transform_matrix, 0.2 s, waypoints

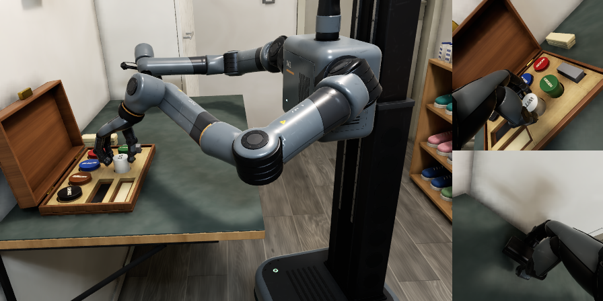R 522 -662 835, 0 0 -100, -27 -96 0, 54, tips 17 12 124, 27 82 125, 6 82 125, -16 82 121. L 633 -2 858, 0 0 -100, -92 40 0, 40, tips 17 -18 124, 26 -76 126, 6 -74 125, -15 -70 121. Base. Camera 535 991 1296, -18 -89 -41, -98 21 -4
right matrix: 0.964 -0.267 -0.001 0.522 -0.267 -0.964 -0.002 -0.662 -0.001 0.002 -1.000 0.835; gripper: 0.054; thumb: 0.017 0.012 0.124; index: 0.027 0.082 0.125; middle: 0.006 0.082 0.125; ring: -0.016 0.082 0.121
left matrix: -0.400 -0.916 -0.001 0.633 -0.916 0.400 0.002 -0.002 -0.001 0.002 -1.000 0.858; gripper: 0.040; thumb: 0.017 -0.018 0.124; index: 0.026 -0.076 0.126; middle: 0.006 -0.074 0.125; ring: -0.015 -0.070 0.121
base: 0.000 0.000 0.000

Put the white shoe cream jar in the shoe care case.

right index: 0.027 0.081 0.125; middle: 0.006 0.081 0.124
left matrix: -0.401 -0.916 0.003 0.633 -0.916 0.401 0.004 -0.002 -0.005 -0.001 -1.000 0.858; gripper: 0.050; thumb: 0.017 -0.013 0.124; index: 0.026 -0.081 0.125; middle: 0.006 -0.080 0.125; ring: -0.016 -0.080 0.121
